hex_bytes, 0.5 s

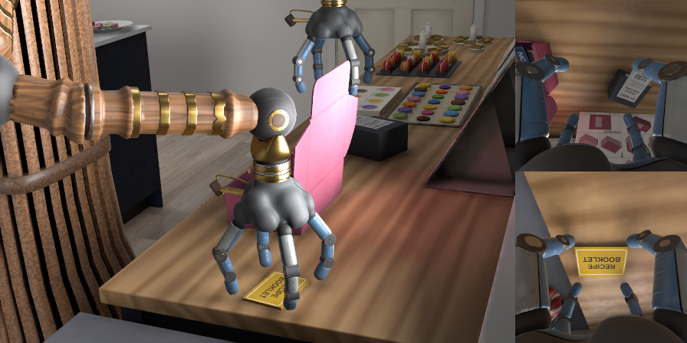R 4 585 1095, 0 100 0, 97 0 24, 130, tips 0 -75 178, 74 0 179, 0 74 178, -75 0 179. L 165 405 1735, 0 100 0, -37 0 93, 152, tips 0 86 179, 87 0 178, 0 -86 179, -86 0 179. Base. Camera 1411, -2 34 94, 100 5 0

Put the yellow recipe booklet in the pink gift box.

7FF7F983A80080080055D800800800800800800800800800800800800800800800800800800386800800800800800800800800800800800800800800800
